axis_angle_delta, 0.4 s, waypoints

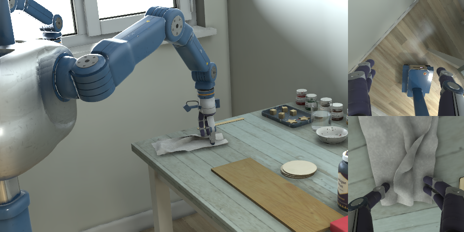R 621 -369 18, -1 -2 -100, 86 51 -2, 70, tips 0 -43 146, 12 44 146, -12 45 147. L 658 225 187, 0 0 -100, 0 -100 0, 126, tips 0 75 145, 12 -74 147, -12 -74 147. Camera -1117 -874 759, 88 32 -34, 31 -95 -8

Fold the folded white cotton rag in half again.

right position: -0.3 -0.3 -0.2; rotation: -0.41 0.89 0.20 0.4; gripper: 8.6; thumb: 0.0 -0.7 0.0; index: 0.0 1.0 0.0; middle: 0.0 0.9 0.0
left position: 0.1 0.0 -0.1
